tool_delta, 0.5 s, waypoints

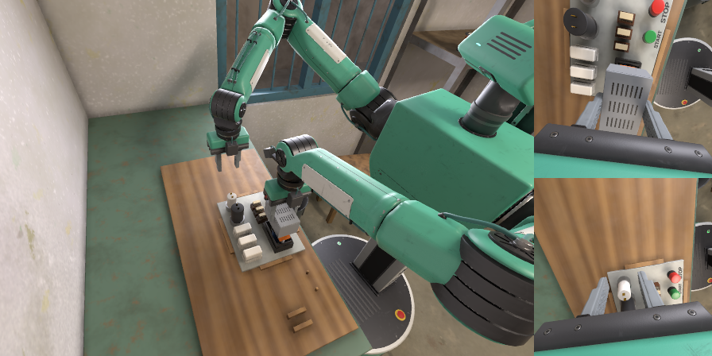R -60 579 607, 0 100 1, 92 0 39, 45. L 103 575 436, 0 100 0, 92 0 39, 58. Base. Camera 725, 8 71 70, 99 -11 0

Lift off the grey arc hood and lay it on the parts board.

R464495525500500500500 L482416500500500500493 B500500500
